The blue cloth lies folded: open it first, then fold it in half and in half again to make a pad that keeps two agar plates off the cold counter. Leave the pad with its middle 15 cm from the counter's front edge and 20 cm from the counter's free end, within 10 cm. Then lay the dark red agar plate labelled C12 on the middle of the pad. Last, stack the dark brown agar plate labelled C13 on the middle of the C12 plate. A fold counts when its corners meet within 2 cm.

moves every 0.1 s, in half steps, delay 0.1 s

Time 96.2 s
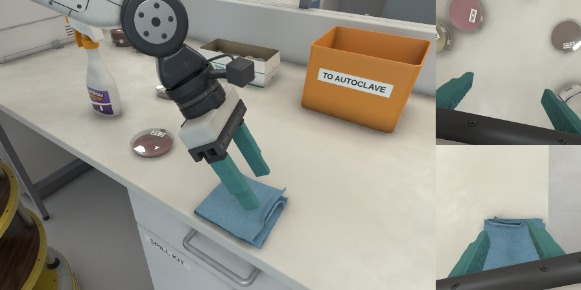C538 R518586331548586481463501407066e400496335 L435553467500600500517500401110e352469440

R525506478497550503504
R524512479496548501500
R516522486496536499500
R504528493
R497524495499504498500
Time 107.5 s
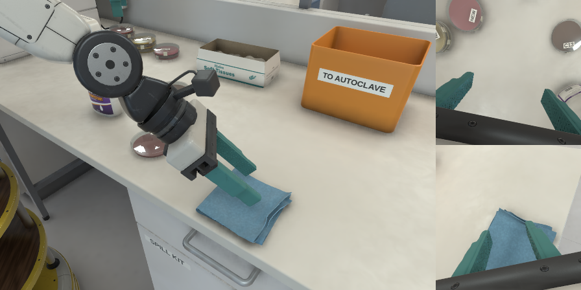C538 R515587336568573501501500400055e395489328 L435553467500600500517500401110e352469440

R498534501
R498536501
R496526501
R496522501
R498516499
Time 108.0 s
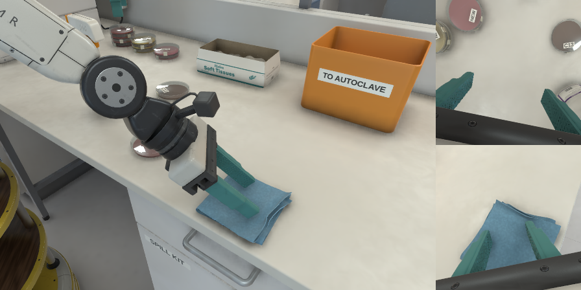C538 R515595336568573501501500400055e397492330 L435553467500600500517500401110e352469440

R498508499
hold
hold
R520504501
R543504503
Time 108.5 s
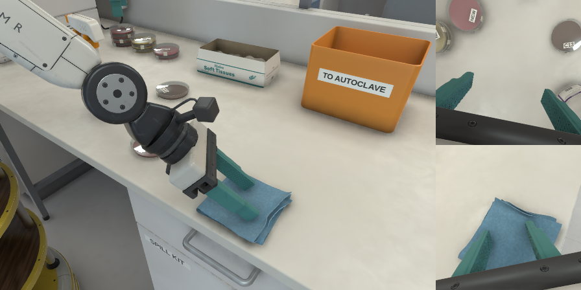C538 R516596336568573501501500400055e398493331 L435553467500600500517500401110e352469440

R551504501499500502500
R551504501
R551504501501500502500
R551504501
R554502500499500502500
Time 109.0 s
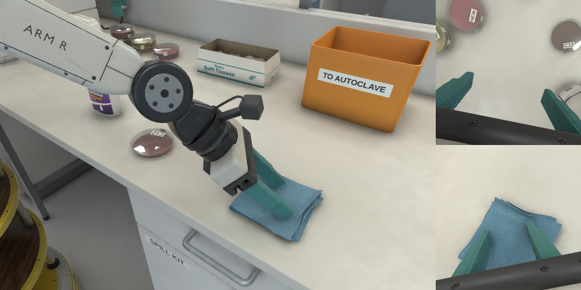C538 R530596337567574501501500400055e405505326 L435553467500600500517500401110e352469440

R553502502
R551502501499500502500
R545502502
R527504499
R506502500500500500500
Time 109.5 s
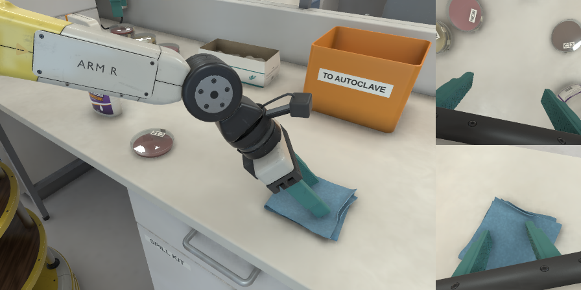C538 R543596338566575501501500400055e413525326 L435553467500600500517500401110e352469440

R498502499
hold
hold
R496474499
R491444502500500500504
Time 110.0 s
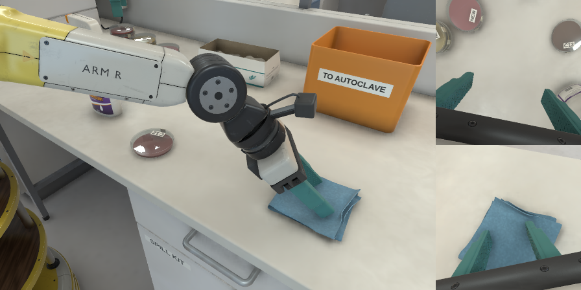C538 R545596337566575501501500400055e414528327 L435553467500600500517500401110e352469440

R472430513500498500500
R448438525500494500511
R428458537500492500500e460406485
R414484543499492502519
R407496548499490502500
